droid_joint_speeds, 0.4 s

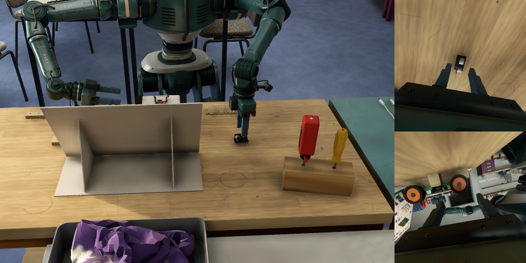R joints 41 90 -80 102 -7 66 -126, 316 -292 85, 9 97 -21, -100 9 0, 74. L joints 99 9 -124 58 -64 68 129, 580 86 57, 0 0 -100, 100 -5 0, 41. Torso joints 403. Base. Camera 1769 -355 844, -82 20 -54, 24 97 0

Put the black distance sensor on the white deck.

[0.00, 0.00, 0.00, 0.00, 0.00, 0.00, 0.00, 0.32, -0.02, -0.01, 0.00, -0.01, -0.01, -0.01, 0.00, 0.63, 0.000, 0.000, 0.000, 0.000]
